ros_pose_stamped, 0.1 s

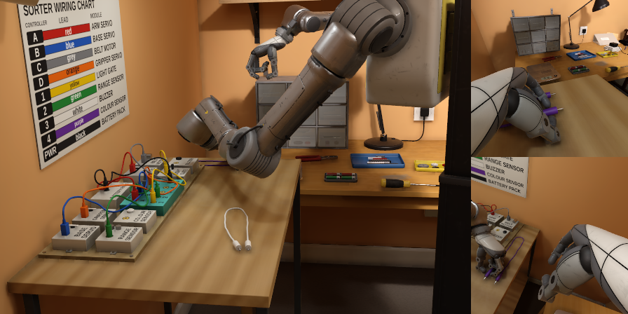R 601 -248 242, -12 32 -94, 94 34 0, 10, tips 17 32 122, 18 69 123, 7 47 80, -11 44 71. L 563 -50 5, -47 -28 -84, -38 92 -9, 8, tips 17 -34 121, 18 -70 124, 7 -47 80, -11 -43 71. Base. Camera -345 1419 545, 52 -81 -28, -85 -53 -4
right_pose: {position: {x: 0.6014, y: -0.2484, z: 0.2421}, orientation: {x: -0.567, y: -0.805, z: -0.100, w: 0.144}}
right_gripper: {position: 0.0097}
right_thumb: {thumb_x: 0.0166, thumb_y: 0.0320, thumb_z: 0.1224}
right_index: {index_x: 0.0180, index_y: 0.0692, index_z: 0.1233}
right_middle: {middle_x: 0.0068, middle_y: 0.0466, middle_z: 0.0795}
right_ring: {ring_x: -0.0109, ring_y: 0.0435, ring_z: 0.0714}
left_pose: {position: {x: 0.5630, y: -0.0503, z: 0.0045}, orientation: {x: 0.172, y: -0.942, z: 0.099, w: 0.269}}
left_gripper: {position: 0.0079}
left_thumb: {thumb_x: 0.0171, thumb_y: -0.0344, thumb_z: 0.1210}
left_index: {index_x: 0.0179, index_y: -0.0701, index_z: 0.1239}
left_middle: {middle_x: 0.0068, middle_y: -0.0469, middle_z: 0.0802}
left_ring: {ring_x: -0.0110, ring_y: -0.0432, ring_z: 0.0712}
base: {forward: 0.0000, left: 0.0000, turn_left: 0.000}

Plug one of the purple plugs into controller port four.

right_pose: {position: {x: 0.6016, y: -0.2482, z: 0.2422}, orientation: {x: -0.567, y: -0.805, z: -0.099, w: 0.144}}
right_thumb: {thumb_x: 0.0164, thumb_y: 0.0318, thumb_z: 0.1225}
right_index: {index_x: 0.0178, index_y: 0.0692, index_z: 0.1232}
right_middle: {middle_x: 0.0068, middle_y: 0.0466, middle_z: 0.0797}
right_ring: {ring_x: -0.0109, ring_y: 0.0435, ring_z: 0.0715}
left_pose: {position: {x: 0.5628, y: -0.0480, z: 0.0024}, orientation: {x: 0.184, y: -0.942, z: 0.059, w: 0.275}}
left_gripper: {position: 0.0116}
left_thumb: {thumb_x: 0.0161, thumb_y: -0.0304, thumb_z: 0.1230}
left_index: {index_x: 0.0178, index_y: -0.0700, index_z: 0.1237}
left_middle: {middle_x: 0.0067, middle_y: -0.0471, middle_z: 0.0807}
left_ring: {ring_x: -0.0110, ring_y: -0.0439, ring_z: 0.0708}
base: {forward: 0.0000, left: -0.0001, turn_left: 0.000}
